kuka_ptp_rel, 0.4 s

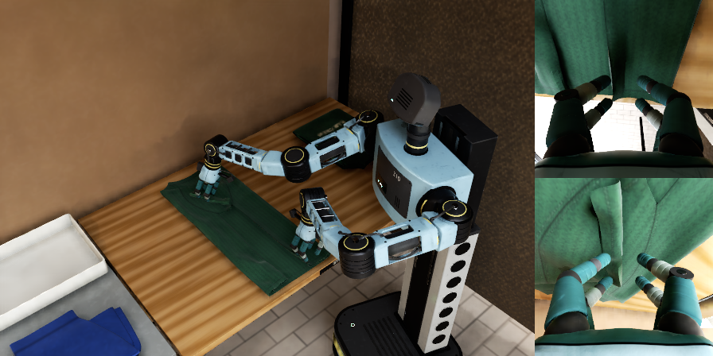R joints 78 -11 84 63 111 74 76, 609 -453 54, 26 -9 -96, 62 78 9, 34, tips 19 -25 131, 19 25 131, -19 25 131, -19 -25 131. L joints 87 7 -100 101 -100 82 -63, 366 -54 47, 8 3 -100, -93 -35 -9, 33, tips 19 25 131, 19 -25 131, -19 -25 131, -19 25 131. Torso joints 654. Base. Camera 821 1074 1364, -22 -74 -64, -95 32 -4

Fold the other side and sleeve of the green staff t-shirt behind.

R: PTP_REL {A1 0.75, A2 2.69, A3 2.15, A4 -2.63, A5 -1.37, A6 6.84, A7 0.63}
R: GRIP(33.3)
L: PTP_REL {A1 0.28, A2 0.64, A3 0.97, A4 0.26, A5 1.16, A6 0.86, A7 2.97}
L: GRIP(33.4)
